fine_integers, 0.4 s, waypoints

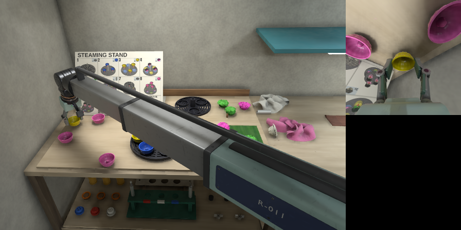R 1056 -382 850, 27 -13 -96, 42 91 0, 52. Base. Camera 272 268 1456, 35 -76 -55, -91 -40 -3
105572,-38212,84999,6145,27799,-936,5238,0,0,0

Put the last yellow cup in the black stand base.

91803,-31093,89626,1263,28354,-225,4856,1,8,0
